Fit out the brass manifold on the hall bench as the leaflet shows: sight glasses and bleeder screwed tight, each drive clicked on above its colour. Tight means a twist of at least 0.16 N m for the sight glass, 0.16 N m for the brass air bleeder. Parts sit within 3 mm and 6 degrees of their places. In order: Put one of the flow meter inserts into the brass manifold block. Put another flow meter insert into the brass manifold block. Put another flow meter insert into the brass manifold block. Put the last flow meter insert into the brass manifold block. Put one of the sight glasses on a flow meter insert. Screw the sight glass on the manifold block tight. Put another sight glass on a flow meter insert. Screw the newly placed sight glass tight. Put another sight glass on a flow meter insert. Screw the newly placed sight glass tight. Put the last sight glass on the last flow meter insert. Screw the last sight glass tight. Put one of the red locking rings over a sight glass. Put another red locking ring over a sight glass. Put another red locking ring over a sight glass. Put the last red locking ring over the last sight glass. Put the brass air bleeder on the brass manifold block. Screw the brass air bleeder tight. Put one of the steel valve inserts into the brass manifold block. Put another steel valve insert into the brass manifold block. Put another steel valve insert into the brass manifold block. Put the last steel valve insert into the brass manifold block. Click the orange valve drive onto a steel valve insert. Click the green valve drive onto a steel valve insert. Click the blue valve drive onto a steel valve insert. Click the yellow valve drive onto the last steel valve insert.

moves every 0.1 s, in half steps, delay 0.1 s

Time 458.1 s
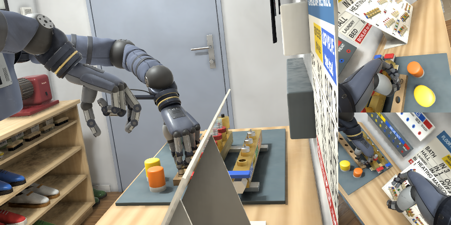C512 R467550448501600500600499509046t515516624i524577625m506577625r490540566l479539559e396490380 L496588496500600500460500592014t515470624i524441626m506440625r491460561l479461555e460524592

L500460500500498500500t502490498r500499497l500500498
L502436499500492500500t502488497i498507498m500505498l500499498
L509412496500486500500t503486496i498508497e508452501
L529406488500484500500r499499499l500499499e512450486
L550414480500482500500l500499499e514456469
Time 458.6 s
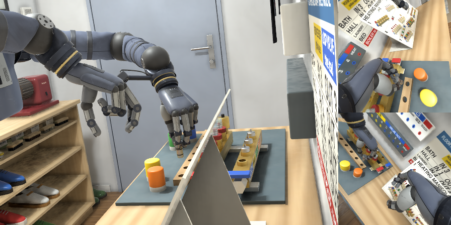C512 R467550448501600500600499509046t515516624i524577625m506577625r490540566l479539559e396490380 L497573496500600500455500589014t515469624i524441626m506441625r491459557l479460552e461517593

L574446469501482502500r499498499e516472445
L591476461500482500500e516488428
L597506462500482500500e513500418
L593530464500482500500
L581552468500482497500
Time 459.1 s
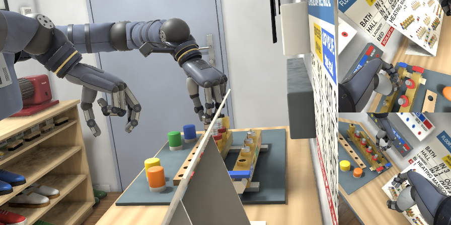C512 R467550448501600500600499509046t515516624i524577625m506577625r490540566l479539559e396490380 L518561487499600500440500580013t515469624i524441625m506441625r490458556l478459551e465511577

L565564473500484497500
L538558484500490497500
L515542494500494497500
L504522499
L501508502
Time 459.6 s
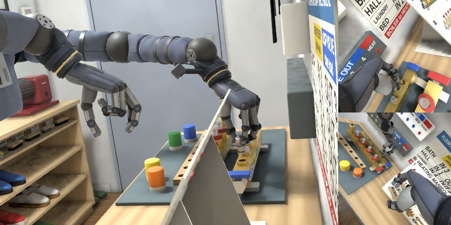C512 R467550448501600500600499509046t515516624i524577625m506577625r490540566l479539559e396490380 L532575481499600501431499573013t515469624i524441625m506441625r490457556l478459551e464518559

L500502503499500498500
hold
hold
hold
hold
L500502503496500501500
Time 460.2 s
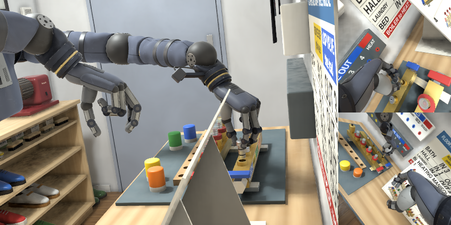C512 R467550448501600500600499509046t515516624i524577625m506577625r490540566l479539559e396490380 L532576481500600500431500572013t515469624i524441625m506441625r490457556l478459551e464519559

L498506504493500500500
L500510503493500500500
L500510500
L501510502500500500500
L499508498
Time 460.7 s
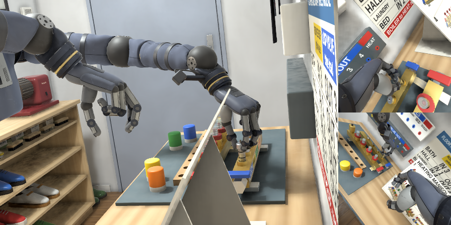C512 R467550448501600500600499509046t515516624i524577625m506577625r490540566l479539559e396490380 L532578482500600496431503572013t515469624i524441625m506441625r490457556l478459551e463521561

hold
L498502501
hold
hold
hold
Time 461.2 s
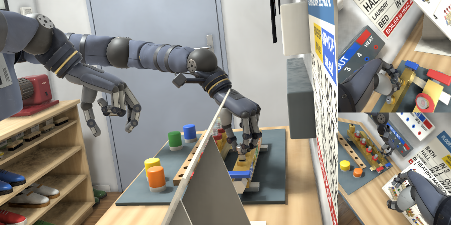C512 R467550448501600500600499509046t515516624i524577625m506577625r490540566l479539559e396490380 L532579482500600496431503572013t515469624i524441625m506441625r490457556l478459551e463522561

L500510500
L498522501
L498528501
L500524503t501490497i499507498m500504499
L500514500t500497499i500502499m500501499
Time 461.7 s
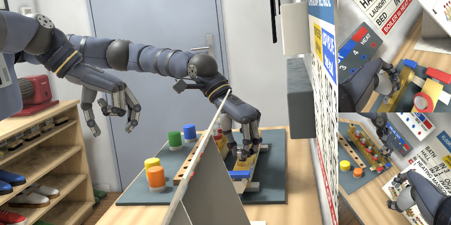C512 R467550448501600500600499509046t515516624i524577625m506577625r490540566l479539559e396490380 L532583482500600496431503573013t515469624i524440625m506441625r490457556l478459551e463524560

L500506500500498500500t500501500i500499500m500499500
L498504501t500502500i500497500m500497501
L498500501t500502500i499496500m500496501
L500488500t500504500i500496500m500494501
L500472500t500505500i500492500m500489501r500500503l500500503e506478505
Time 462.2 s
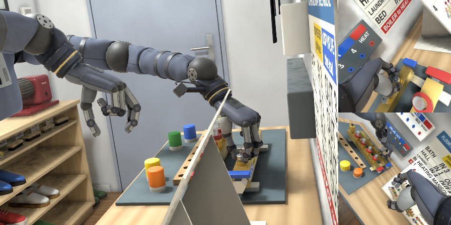C512 R467550448501600500600499509046t515516624i524577625m506577625r490540566l479539559e396490380 L532584482500600496431503572018t515472624i524438625m506440624r490457556l478459551e463524560

L490446500r500501504l500501503
L475428504503500500500m500496500r500502507l500501504
L449434509t500504500i500495500m500496500l501501505
L425450514r500499503l500500503
L412474516501500502500t500506500i500494500m500494500r500500502l500500502e499474568
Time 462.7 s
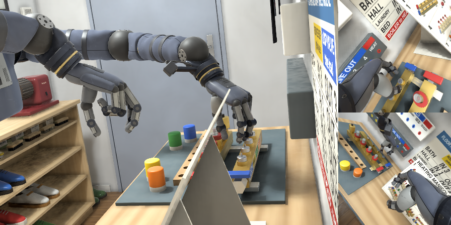C512 R467550448501600500600499509046t515516624i524577625m506577625r490540566l479539559e396490380 L526570482500600497431502572034t515477624i524429626m506429625r490460563l478460556e465516568

L406492516t500504500i500497500m500496500r500500502l500500501e496484558
L404508512503502500500t500506500i500495500m500495500l501501502e495496544
L404520512r500501501l501500501e493504540
L407530513l501500501e493514533
L410538513502500503500e492522526
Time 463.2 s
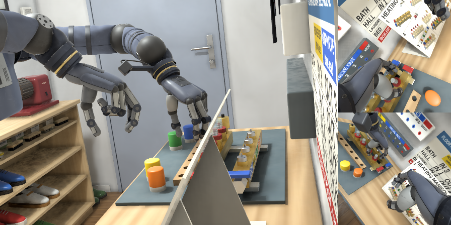C512 R467550448501600500600499509046t515516624i524577625m506577625r490540566l479539559e396490380 L500569487501600498431502572049t515485624i524421626m507421625r490459566l479461559e464513583

L420548510e492530516
L435552507503500500500e493532508
L460546503e496526501
L484534499
L497518500
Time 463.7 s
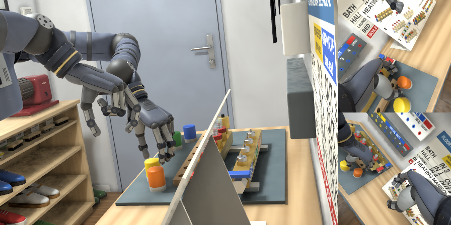C512 R467550448501600500600499509046t515516624i524577625m506577625r490540566l479539559e396490380 L481581489501600500431501572051t515486624i524421626m507421625r490460566l479460559e462520587

hold
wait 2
L500500500
hold
hold
L499512498
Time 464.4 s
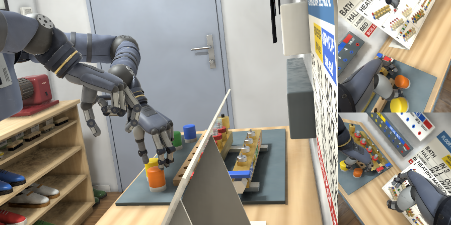C512 R467550448501600500600499509046t515516624i524577625m506577625r490540566l479539559e396490380 L481583489500600500431500572051t515486624i524421626m507421625r490460566l479460559e462521587

L499526498
L497530500
L500526500
L500518500
L500508500
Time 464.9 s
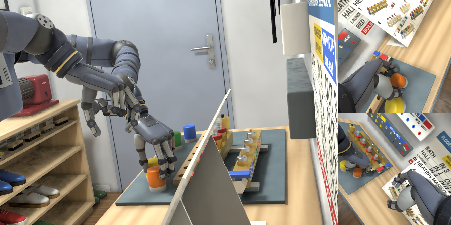C512 R467550448501600500600499509046t515516624i524577625m506577625r490540566l479539559e396490380 L481590489500600500431500572051t515486624i524421626m507421625r490460566l479460559e461525587

L500502500
hold
Lt500495500i500504500m500504500
Lt500487500i500512500m500512500
Li500513500
Lt500499500i499501500m500501500
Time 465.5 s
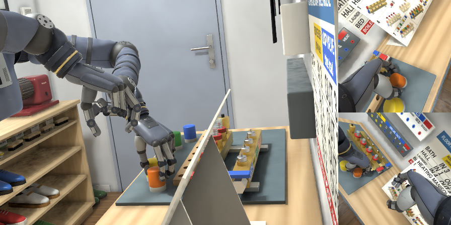C512 R467550448501600500600499509046t515516624i524577625m506577625r490540566l479539559e396490380 L481590489500600500431500572040t515481624i524426626m507426625r490460566l479460559e461526586

Lt501493499i499501499m500500499r500500499l500500499
Lt502481495i498507497m499506497r500500497l500500497
Lt503471491i498514496m499513495
Lt503474491r500500497l501500497
Lt502472491i499518496m500515495r500500497
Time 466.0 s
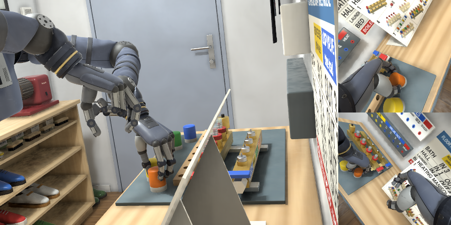C512 R467550448501600500600499509046t515516624i524577625m506577625r490540566l479539559e396490380 L481590489500600500431500572032t515476624i523428625m506429624r490460563l479460557e461526586

L499498498l501499498
L499494498r500500497l500500498
L500480500i497516496l500500498
L505462504500498500500t504471490r500499497l500500498
L514438509500494500500e507458510
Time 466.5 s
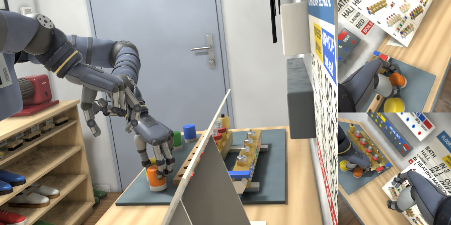C512 R467550448501600500600499509046t515516624i524577625m506577625r490540566l479539559e396490380 L481588489500600500431500572031t514476624i524430625m506429624r490460559l479460554e461525586

L526418518500490500500e506448515
L543416530500490500500r500499499l500499499e503448523
L556426541501490502500e499450528
L569438545501490502500
L576450548500490500500r499499499l500499499
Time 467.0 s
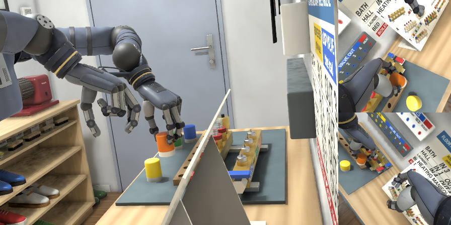C512 R467550448501600500600499509046t515516624i524577625m506577625r490540566l479539559e396490380 L492567496500600500425500566031t514476624i524429625m506430624r490459557l478459552e461510593

L583464553500488500500
L587472555500488500500
L588482554500490500500r500499499
L590488552499490498500e498492507
L588498554499488498500
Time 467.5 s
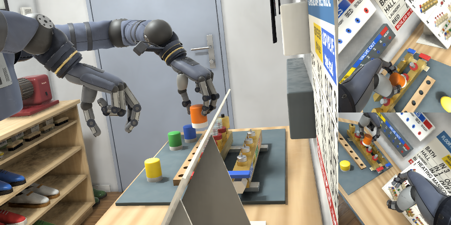C512 R467550448501600500600499509046t515516624i524577625m506577625r490540566l479539559e396490380 L513559509499600500419499558031t514476624i524429625m506430624r490458556l478458551e460508597

L587504555502488499500
L588514554502488499500
L587526552499488498500
L574540544499490498500
L558548537502492499500
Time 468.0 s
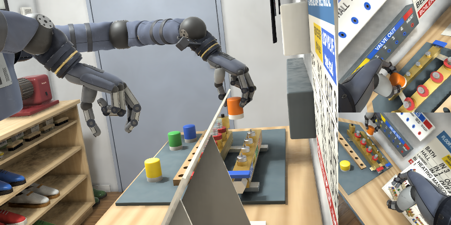C512 R467550448501600500600499509046t515516624i524577625m506577625r490540566l479539559e396490380 L538562524500600500413500549031t514476624i524429625m506430624r490457556l478458551e461510594

L530546520502494499500
L509536506
L499520498
Le502496499
hold
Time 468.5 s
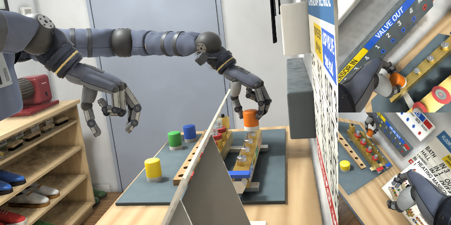C512 R467550448501600500600499509046t515516624i524577625m506577625r490540566l479539559e396490380 L546572529500600500411500545031t514476624i524429626m506430624r490457556l478458551e462516590

hold
hold
hold
hold
L498502501496498501500
L497506502493498500500t503471490m500513496r500499500
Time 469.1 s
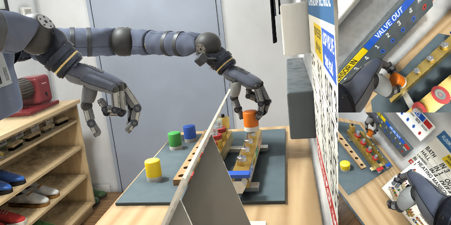C512 R467550448501600500600499509046t515516624i524577625m506577625r490540566l479539559e396489380 L546572529500600500411500545031t514476624i524429626m506430624r490457556l478458551e462515590

L497516502
L498526501
L499530498
L499528498
L499518498
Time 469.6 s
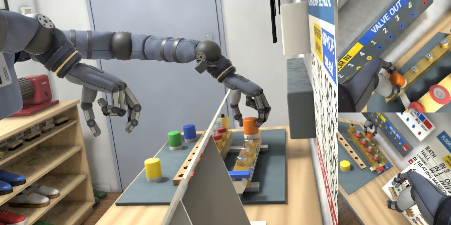C512 R467550448501600500600499509046t515516624i524577625m506577625r490540566l479539559e396489380 L545579529500600497410501544031t514476624i524430625m506430625r490457556l478458551e461519590

hold
L501502502
L500496500
L500496500
hold
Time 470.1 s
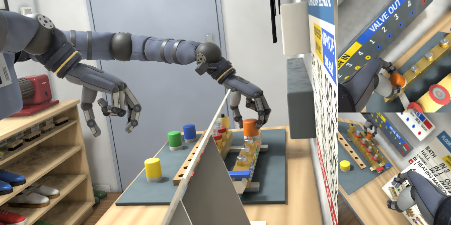C512 R467550448501600500600499509046t515516624i524577625m506577625r490540566l479539559e396489380 L545579529500600497410501544031t514476624i524430626m506430625r490457556l478458551e461519590

hold
L500496500
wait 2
Lt502485496i499508498m500507498
Lt500499500i500501500m500501500
L498494501500498500500t500501500i500498500m500499500
L498490501t500502500i500497500m500497500
L498478501t500503500i500496500m500496500
L495466504t500508500i500493500m500492500r500501502l500501501
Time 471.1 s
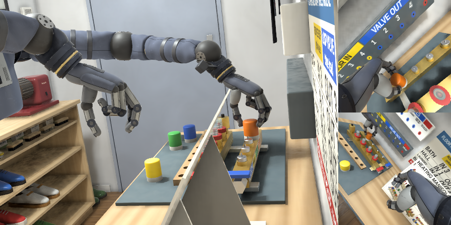C512 R467550448501600500600499509046t515516624i524577625m506577625r490540566l479539559e396489380 L546577529500600497410501543037t514479624i524427626m506427625r490457556l478458551e461518590

L475456517500498500500m500494500r500504504l501503503
L454452532500494500500t501505500r500501505l500501504e482466566
L432464549501494502500r500501503l500501503e470470583
L416482558501494502500r500499504l500499504e456482594
Re501494502 L409500562501494502500e449492591
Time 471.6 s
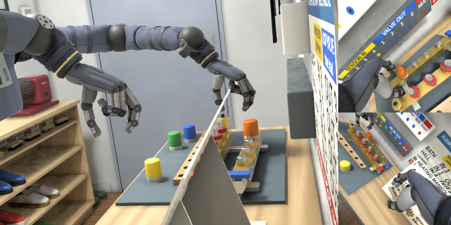C512 R467550448501600500600499509046t515516624i524577625m506577625r490540566l479539559e396490380 L534566537500600498408501540051t515486624i524420626m507420625r490459561l478460555e457512604

L409512562501494502500r500499503l501500502e444500582
L412518562501492502500r500500502l500500501e441502575
L413524561502492503500e439502569
L413528561501494502500r500501501l500501501
L415536560501494502500r500501501
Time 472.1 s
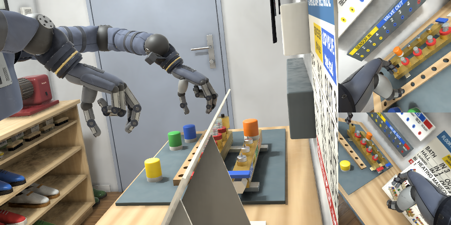C512 R467550448500600500600500509046t515516624i524577625m506577625r490540566l479539559e396489380 L510570554501600499406501533051t515487624i524420626m507420625r490459565l478460558e441511627

L421542555501494502500
L429548546501494502500l501500501
R500500500 L453546528501496502500l501500501
L481538512501498502500
L497522502
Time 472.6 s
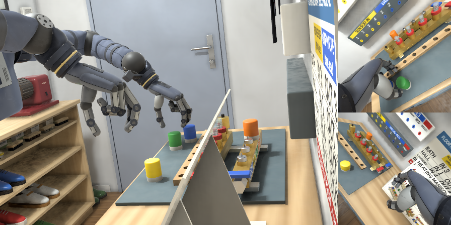C512 R467550448501600500600499509046t515516624i524577625m506577625r490540566l479539559e396489380 L492581566501600500404501529051t515487624i524420626m507420625r490460566l479461560e425514639

hold
hold
hold
hold
hold
